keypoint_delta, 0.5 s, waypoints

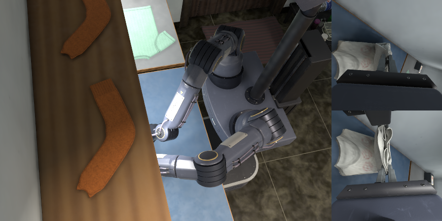R -82 1285 512, -72 66 19, -44 -65 62, 8. L -191 1286 436, -52 74 42, -43 -65 62, 8. Base. Camera 1450, 6 90 44, 100 -7 0

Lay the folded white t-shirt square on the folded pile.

R522534464488481526494482517 L521536466494479516488478525 B500500500
